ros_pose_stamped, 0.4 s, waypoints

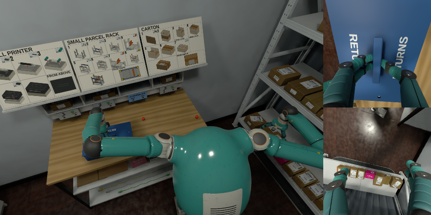R 199 -519 71, 0 0 -100, 87 50 0, 126, tips 0 -75 146, 12 74 147, -12 74 147. L 313 590 102, -3 0 -100, 99 12 -2, 12, tips 0 15 145, 12 -14 146, -12 -14 146. Base. Camera -365 265 1084, 67 -5 -74, -11 -99 -3
right_pose: {position: {x: 0.1988, y: -0.5194, z: 0.0710}, orientation: {x: -0.500, y: -0.866, z: 0.001, w: 0.000}}
right_gripper: {position: 0.1261}
right_thumb: {thumb_x: 0.0000, thumb_y: -0.0749, thumb_z: 0.1456}
right_index: {index_x: 0.0115, index_y: 0.0737, index_z: 0.1467}
right_middle: {middle_x: -0.0115, middle_y: 0.0737, middle_z: 0.1467}
left_pose: {position: {x: 0.3129, y: 0.5903, z: 0.1024}, orientation: {x: -0.664, y: -0.747, z: 0.008, w: 0.010}}
left_gripper: {position: 0.0117}
left_thumb: {thumb_x: 0.0000, thumb_y: 0.0147, thumb_z: 0.1451}
left_index: {index_x: 0.0115, index_y: -0.0142, index_z: 0.1461}
left_middle: {middle_x: -0.0115, middle_y: -0.0140, middle_z: 0.1462}
base: {forward: 0.0000, left: 0.0000, turn_left: 0.000}

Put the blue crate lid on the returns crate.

right_pose: {position: {x: 0.1988, y: -0.5196, z: 0.0709}, orientation: {x: -0.500, y: -0.866, z: 0.001, w: 0.000}}
right_index: {index_x: 0.0115, index_y: 0.0736, index_z: 0.1468}
right_middle: {middle_x: -0.0115, middle_y: 0.0736, middle_z: 0.1468}
left_pose: {position: {x: 0.3129, y: 0.5904, z: 0.0989}, orientation: {x: -0.664, y: -0.747, z: 0.007, w: 0.010}}
left_gripper: {position: 0.0001}
left_thumb: {thumb_x: 0.0000, thumb_y: -0.0104, thumb_z: 0.1321}
left_index: {index_x: 0.0115, index_y: 0.0067, index_z: 0.1362}
left_middle: {middle_x: -0.0115, middle_y: 0.0078, middle_z: 0.1354}
